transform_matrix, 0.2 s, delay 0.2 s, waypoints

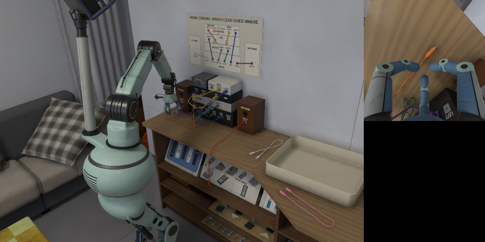R 510 273 51, 4 6 -100, 100 7 4, 23, tips 0 -19 133, 17 10 132, -17 10 132. Base. Camera -715 -1109 923, 61 65 -45, 70 -71 -7
matrix: -0.074 0.997 0.038 0.510 0.996 0.072 0.062 0.273 0.059 0.042 -0.997 0.051; gripper: 0.023; thumb: 0.000 -0.019 0.133; index: 0.017 0.010 0.132; middle: -0.017 0.010 0.132
base: 0.000 0.000 0.000

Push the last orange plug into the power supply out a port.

matrix: 0.323 0.945 0.047 0.510 0.937 -0.327 0.127 0.275 0.136 0.003 -0.991 0.057; index: 0.018 0.010 0.132
base: 0.000 0.000 -0.001
